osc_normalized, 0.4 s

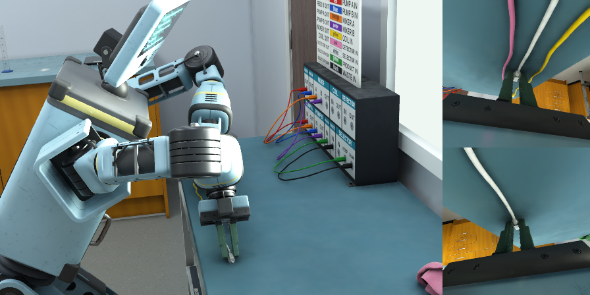R 362 -351 876, 1 -65 -76, 100 1 0, 13. L 358 78 877, 0 65 -76, -100 0 0, 13. Base. Camera 214 -1598 1540, 11 94 -32, 99 -13 -6

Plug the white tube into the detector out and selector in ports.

[0.010, 0.005, 0.019, 0.000, 0.000, 0.000, 1.00, 0.002, -0.003, 0.017, 0.000, 0.000, 0.000, 1.00, 0.000, 0.000, 0.000]
